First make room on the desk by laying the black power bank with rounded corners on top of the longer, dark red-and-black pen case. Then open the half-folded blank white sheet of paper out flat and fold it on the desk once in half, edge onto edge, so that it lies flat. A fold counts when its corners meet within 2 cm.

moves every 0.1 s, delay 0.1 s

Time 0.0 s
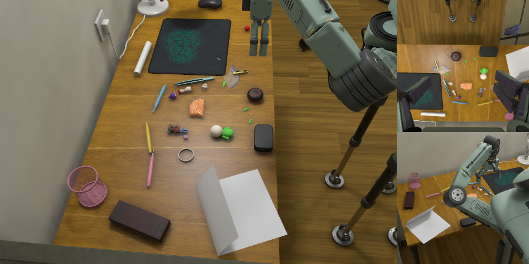C553 R528652449500600500489500401120e569622374

hold
R501511491499500497500
R504528477499500491500
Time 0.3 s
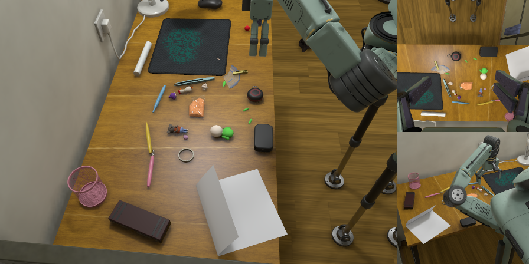C553 R528652448500600500489500401120e569622374

R505541467498500487500
R505543466498501486500e505528482
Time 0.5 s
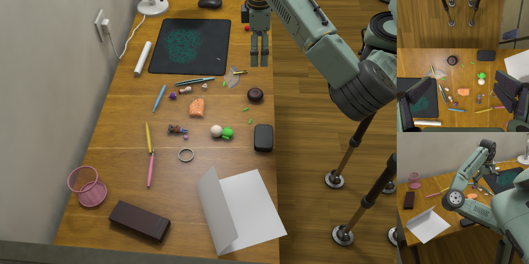C553 R530662441511599499489500401120e570630369

R505543466498501486500e512516484
R505543466498500487500e515510486
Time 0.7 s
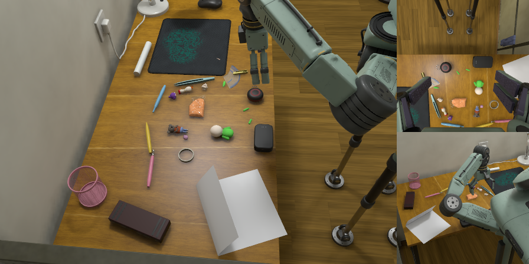C553 R531669435519598498488500401120e570632368

R505543466498500487500e512509489
R505543467498500487500e510505493
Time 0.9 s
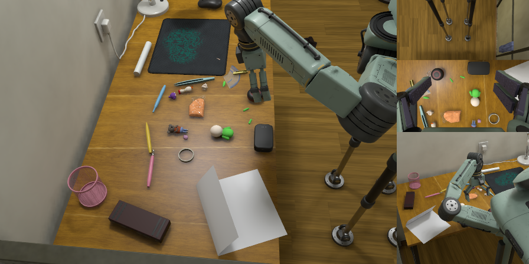C553 R532678428528596497488500401120e574635365

R505543468498500488500e508508493
R505543469498500491500e508505494
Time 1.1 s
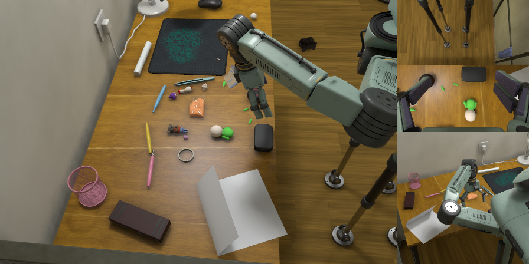C553 R534690419540592496488501401120e577638362

R503532478499500495500e507498497
R501515490
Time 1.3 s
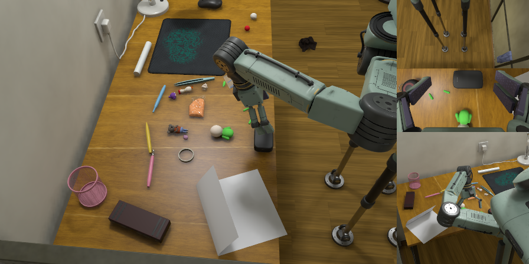C553 R534696415544590495488501401120e578638361

R500503498
hold
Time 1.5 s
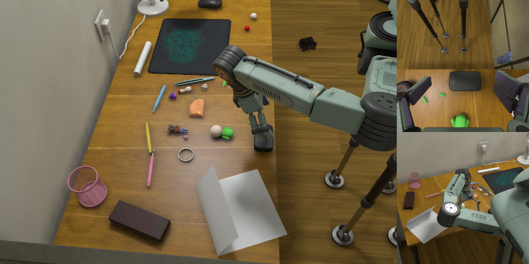C553 R534698413544590495488501401120e579638361

hold
hold
